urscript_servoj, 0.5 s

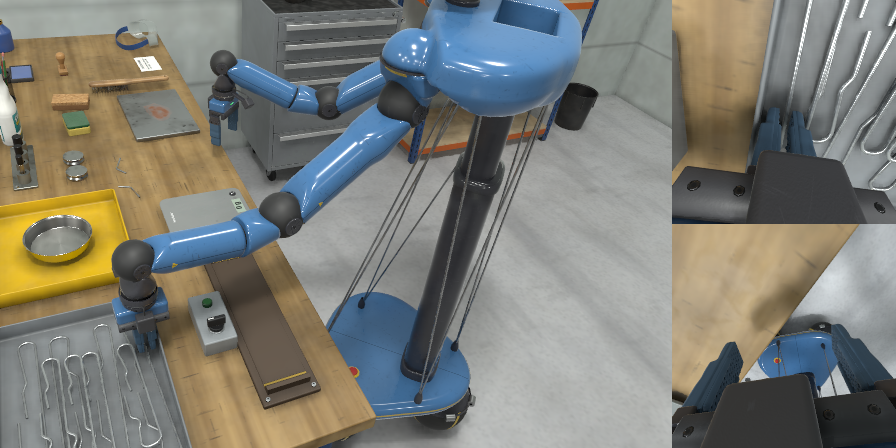R joints -21 48 66 0 -114 21, 637 2 964, 0 0 -100, 0 -100 0, 94. L joints 58 53 48 0 -101 79, 413 752 924, 0 0 -100, 67 74 0, 11. Torso joints 648. Camera -113 1382 1879, 20 -76 -62, -94 -34 11
servoj([-0.3729, 0.8303, 1.1519, 0.0001, -1.9827, 0.3732]) # right
rq_move(0) # right
servoj([1.0142, 0.9285, 0.8311, -0.0037, -1.7582, 1.3860]) # left
rq_move(224) # left
set_torso([0.648])

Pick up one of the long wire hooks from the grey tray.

servoj([1.0439, 1.0616, 0.5865, -0.0040, -1.6468, 1.3409]) # left
